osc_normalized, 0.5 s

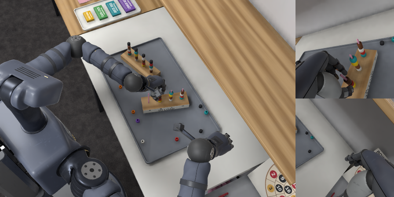R 440 -401 253, 0 0 -100, 100 0 0, 96, tips 15 -12 123, 21 106 124, 4 106 125, -13 107 122, -28 104 102. L 548 -50 83, 7 -19 -98, -98 -18 -4, 15, tips 15 -25 124, 15 -67 126, 7 -44 71, -9 -40 62, -22 -40 55. Camera -8 -575 1301, 35 38 -85, 73 -68 -1

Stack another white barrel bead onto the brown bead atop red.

[0.000, 0.000, 0.000, 0.000, 0.000, 0.000, -1.00, 0.000, 0.000, 0.000, 0.000, 0.000, 0.000, 0.000, 0.000, 0.000, 0.000, 0.000, 0.000, 0.000, 0.000, 0.000, 0.013, 0.046, 0.202, 0.000, 0.000, 0.000, 0.68, 0.000, 0.000, 0.000, 0.000, 0.000, 0.000, -0.001, 0.002, 0.014, -0.006, 0.001, 0.020, 0.005, 0.007, 0.028]
